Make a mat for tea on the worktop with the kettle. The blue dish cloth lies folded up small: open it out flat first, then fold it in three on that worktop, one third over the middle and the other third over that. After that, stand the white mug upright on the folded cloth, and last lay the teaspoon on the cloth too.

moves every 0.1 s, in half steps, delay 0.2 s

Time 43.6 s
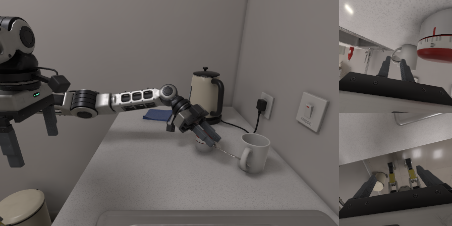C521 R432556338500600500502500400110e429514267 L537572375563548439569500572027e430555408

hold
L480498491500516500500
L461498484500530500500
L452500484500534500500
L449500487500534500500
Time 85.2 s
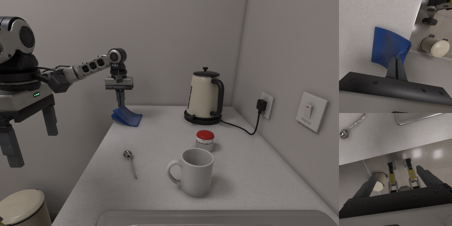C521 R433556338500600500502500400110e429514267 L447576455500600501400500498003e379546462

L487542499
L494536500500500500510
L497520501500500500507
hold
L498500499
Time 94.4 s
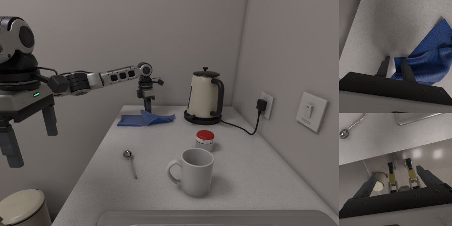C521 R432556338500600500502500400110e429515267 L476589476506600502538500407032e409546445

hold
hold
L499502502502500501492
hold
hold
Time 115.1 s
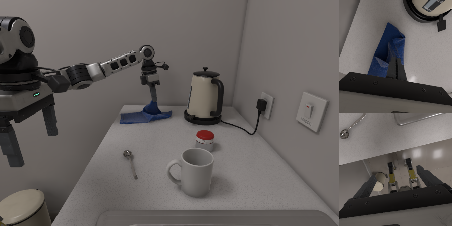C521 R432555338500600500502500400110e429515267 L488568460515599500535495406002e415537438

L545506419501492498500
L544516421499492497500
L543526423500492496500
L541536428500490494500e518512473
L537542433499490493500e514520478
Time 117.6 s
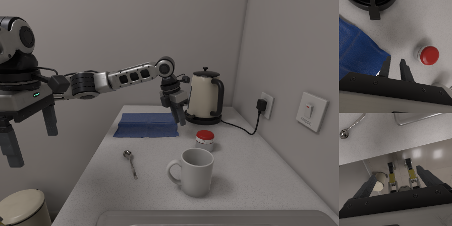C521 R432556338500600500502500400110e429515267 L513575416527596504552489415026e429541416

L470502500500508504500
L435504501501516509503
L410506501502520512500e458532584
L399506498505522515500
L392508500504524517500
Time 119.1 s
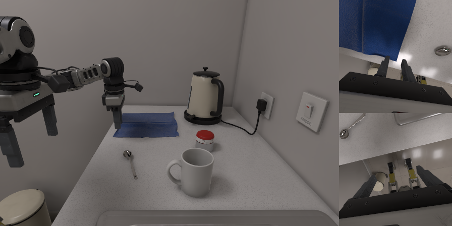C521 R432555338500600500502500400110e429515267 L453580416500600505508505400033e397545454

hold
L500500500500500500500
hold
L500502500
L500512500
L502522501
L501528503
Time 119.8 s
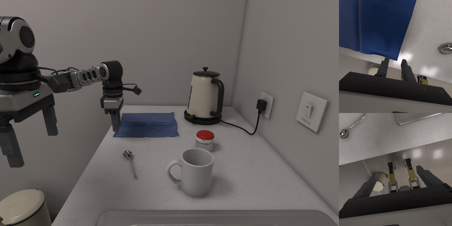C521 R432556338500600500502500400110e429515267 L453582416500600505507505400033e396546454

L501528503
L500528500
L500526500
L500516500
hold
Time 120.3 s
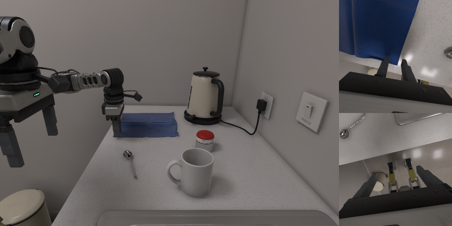C521 R432556338500600500502500400110e429515267 L453589416500600505507505400033e395548455

hold
L500504500500500500492
hold
hold
hold
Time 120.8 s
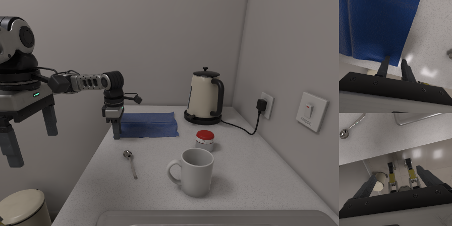C521 R432556338500600500502500400110e429515267 L453590416500600504507504400024e395548455

L500504500502500501490
L500504500502500501490
hold
hold
L500504500500500500494
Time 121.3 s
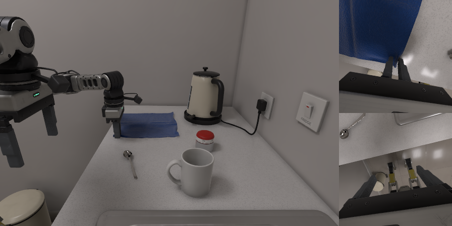C521 R432556338500600500502500400110e429515267 L453590416500600505507505400014e396548455

hold
L500504500498500499495
hold
L500504500
hold
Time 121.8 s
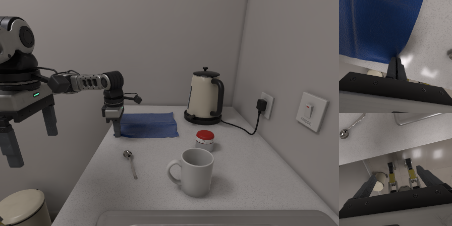C521 R432555338500600500502500400110e429515267 L453590416500600505507505400002e395548455

L500502500
L501490503
L500476506
L500468506
L500470506
L501482503
hold
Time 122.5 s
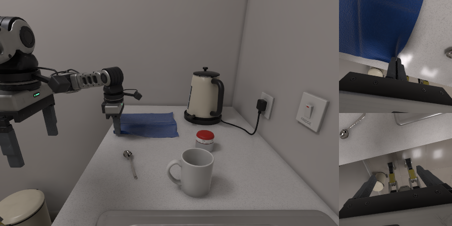C521 R432555338500600500502500400110e429515267 L453585417500600505507505400002e395547455

hold
hold
L495478526
L492460555
L489464578
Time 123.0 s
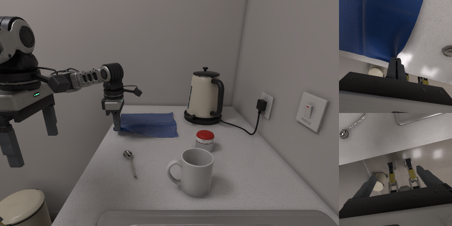C521 R433556338500600500502500400110e429515267 L453582420500600505507505400002e394546455

L487482588
L488510586
L489536578
L493550558
L496550540502500501511
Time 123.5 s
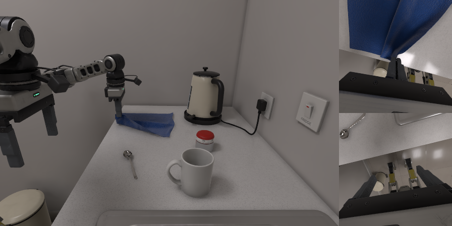C521 R432555338500600500502500400110e429515267 L450580441500600504507504400002e383545460

L499530519
L500510506
hold
hold
hold
hold
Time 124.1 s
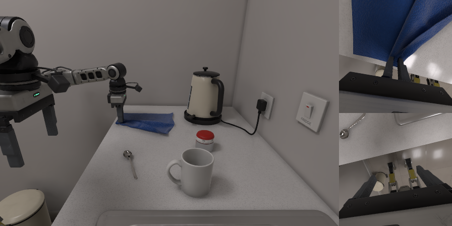C521 R432556338500600500502500400110e429515267 L449587447500600505507505400013e380546461

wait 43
L500500500500500500513
hold
hold
hold
hold
hold
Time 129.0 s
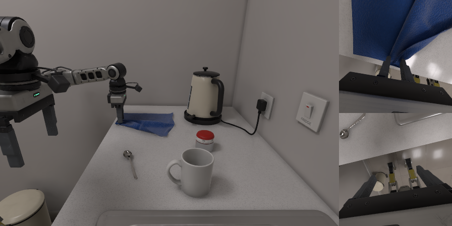C521 R432556338500600500502500400110e429515267 L449587447500600505507505400026e380546461

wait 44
L499500502
L499498513
L498494525
L498474521
L500452511e504484502
L500444504
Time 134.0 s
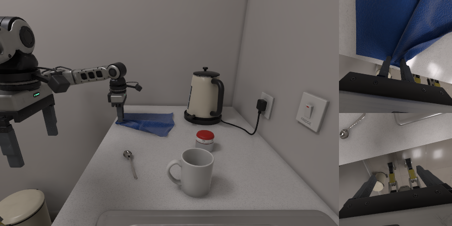C521 R432556338500600500502500400110e429515267 L449586450500600505507505400026e380545461

L499452502
L500474500
L500490500
hold
hold
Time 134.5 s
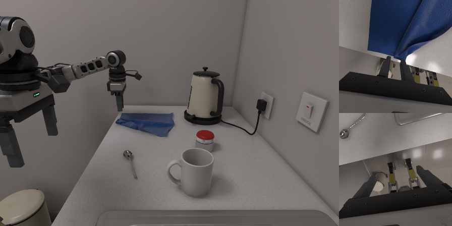C521 R432556338500600500502500400110e429515267 L449575451500600505507505400026e381543461

L519502480497518501503
L541504459497538501507
L556504443497550501500
L561504437497558501505
L562504435497560501500
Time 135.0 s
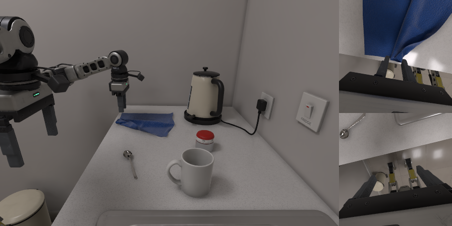C521 R433556338500600500502500400110e429515267 L455575445500600503488503401033e390543458

L559506438497556501500
L546514452498544499500
L530524469498530499500
L515532485498514499500
L507536494
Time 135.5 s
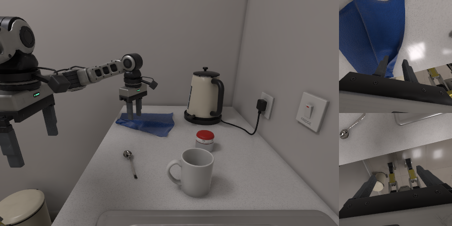C521 R433556338500600500502500400110e429515267 L469578430500600501443501418038e404545449

L500538500
L499536502500500500500
L500522500
Le497494503
L500500500
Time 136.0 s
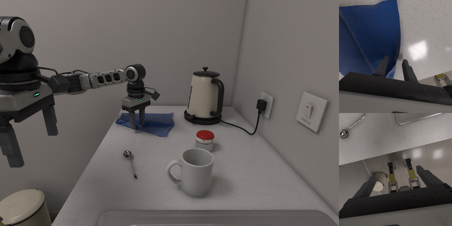C521 R432555338500600500502500400110e429515267 L471587429500600500440500420038e403548450

hold
L500500500500500500492
hold
hold
hold
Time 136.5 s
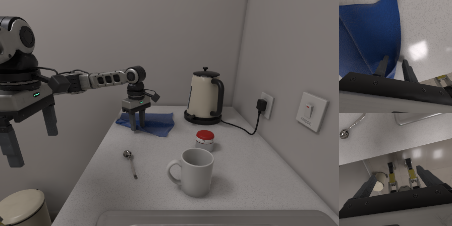C521 R432555338500600500502500400110e429515267 L471588429500600500440500420030e403547450

L500500500500500500490
hold
L500500500500500500490
hold
L500500500500500500490
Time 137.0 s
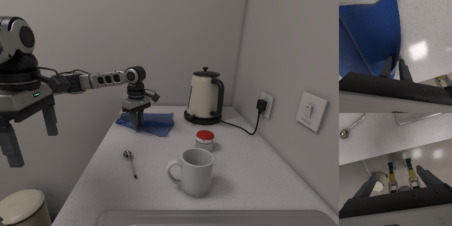C521 R432556338500600500502500400110e429515267 L471588429500600500440500420010e403547450

hold
hold
hold
L500496500500498500500
L504478495500488500500
L508458490500476500500
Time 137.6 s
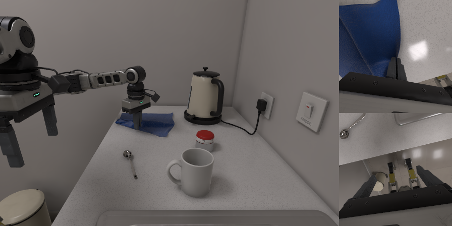C521 R432556338500600500502500400110e429515267 L471587429500600501440500420002e403547450

L512446488500470500500
L514446488500468500500
L514450482500464500500
L515460476500462500500e519468482
L515484469500464500500e515476485
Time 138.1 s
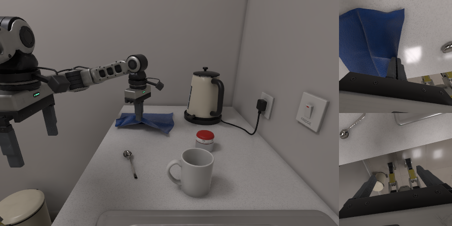C521 R432556338500600500502500400110e429515267 L474574425500600500465500406002e408542446

L515508465500470500500
L515528465500476500500
L514532467500478500500
L511530468498480499500
L510528472498482499500
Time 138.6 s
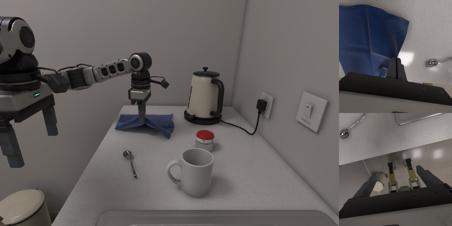C521 R433556338500600500502500400110e429514267 L478576416500600501491501400002e413541441

L505518483500490500500
hold
hold
hold
hold
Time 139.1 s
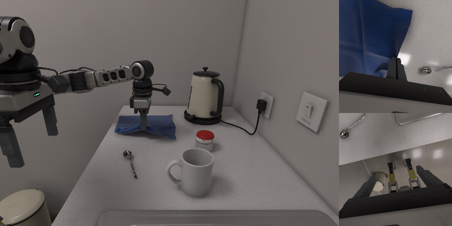C521 R432556338500600500502500400110e429514267 L479580412500600500499500400002e415543439

hold
L500488515487496499500
L502478531475492498500
L501476539470490498500
L499480539470490498500
L499486539466494499500
L498494540464498498500
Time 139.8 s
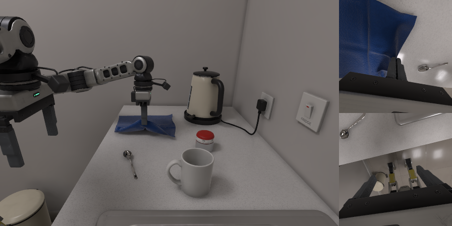C521 R432556338500600500502500400110e429514267 L479576419502598483505483402002e410543444

L498502540465500496500
L497504538465500496500
L496504540466500499500
L498504536470500498500
L499504519481500499500
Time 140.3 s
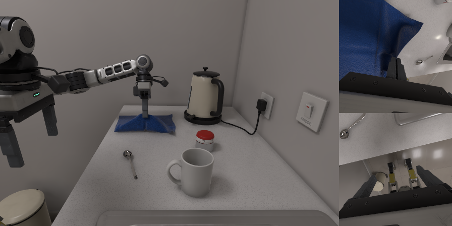C521 R432555338500600500502500400110e429514267 L478575430504587451506451413002e407546447

hold
L500498500
hold
hold
hold
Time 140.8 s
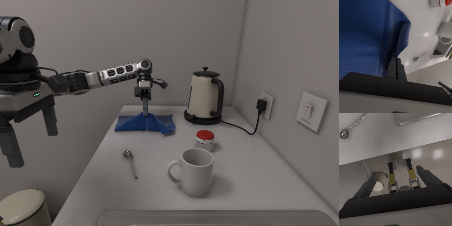C521 R432556338500600500502500400110e429514267 L478576434505581442505442419002e408546446

L500500500
hold
hold
hold
L500488485519500501500
L502476468540500504500
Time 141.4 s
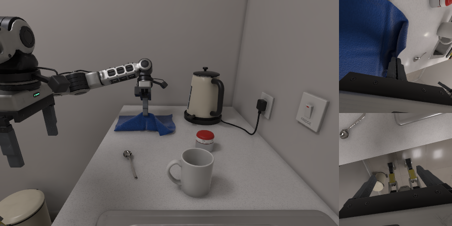C521 R432556338500600500502500400110e429514267 L478576434505581442505442419002e408546446

Re498500499 L503472462549500503500e507468494
L503480462549500503500
L503496462546500504500
L503512458542500504500
L503528458538500503500
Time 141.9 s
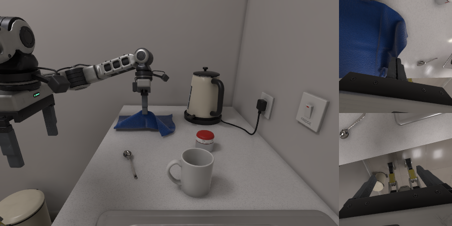C521 R432555338500600500502500400110e429514267 L479571424502598480507480402002e410540444

L504536460534500501500
L504540460533500503500
L504540460533500503500
L503538462532500502500
L501532466527500503500e523494466
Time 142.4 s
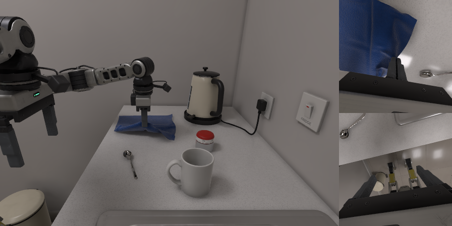C521 R432556338500600500502500400110e429514267 L480580413499599513507513401002e417541437

L501520481516500503500
hold
L500500500
hold
hold
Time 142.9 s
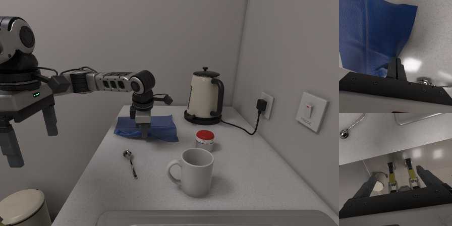C521 R432555338500600500502500400110e429515267 L480585408498597526507526404002e421541432

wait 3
L499508497
L500514496500500500512
L502512496
L501504498
hold
L500498500500500500514
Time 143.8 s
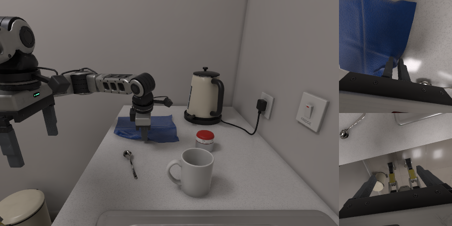C521 R433556338500600500502500400110e429515267 L480587407498597526507526404014e421542431

hold
L500494500498500499500
L502470501490500498500
L508448501482500497500
L542454504479502493500
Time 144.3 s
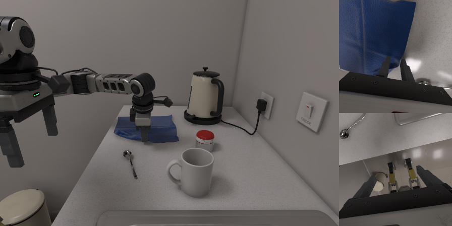C521 R433556338500600500502500400110e429515267 L480586407498597525507525403028e420541432

L576476506483502489505
L595494507489502485500
L595502507492502484500
L578506505495502487500
L559510503496500490500
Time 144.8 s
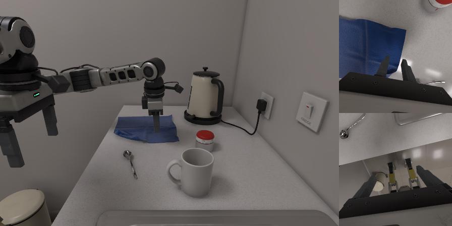C521 R432556338500600500502500400110e429515267 L497578409507599509507509401033e426538422

L533516503499500493500
L514520502
L504514502
L502506501
hold
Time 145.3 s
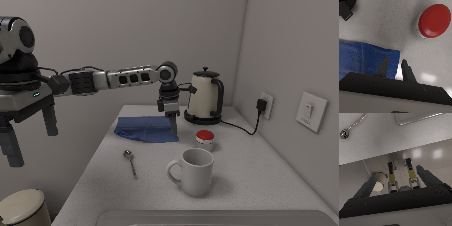C521 R432555338500600500502500400110e429515267 L507581410513599506507506400033e429538414

hold
L501516498
L500534500499500502500
L500542500
L500538500499500502500
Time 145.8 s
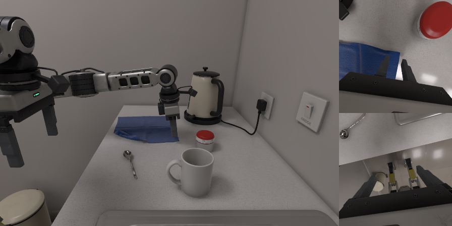C521 R432555338500600500502500400110e429515267 L507585410513599507507506400033e429540414

L500522500
L500508500
hold
hold
L500504500502500501493
hold
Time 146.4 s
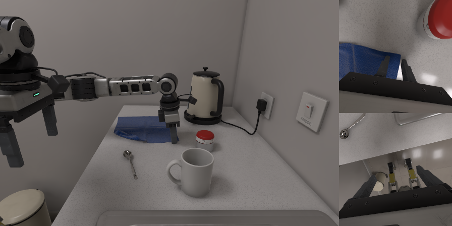C521 R432555338500600500502500400110e429515267 L507590410512599506507505400032e429543414

hold
L500504500500500500500
L500504500500500500490
hold
hold
hold
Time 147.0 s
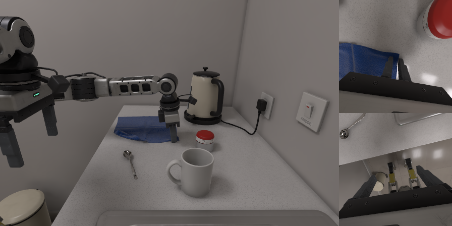C521 R432555338500600500502500400110e429515267 L507590410512599506507506400015e429543414

L502504501500500500493
hold
hold
hold
L499504502500500500495
hold
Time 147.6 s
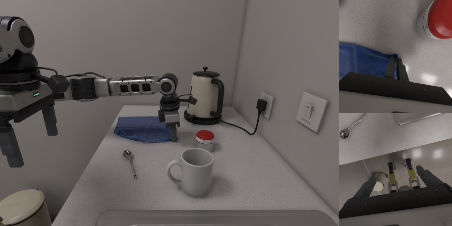C521 R432555338500600500502500400110e429515267 L507590410512599506507505400008e429543414

L500504500
hold
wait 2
L499496502
Re501500498 L500484504500500500500e498484504
L500470506501500498500
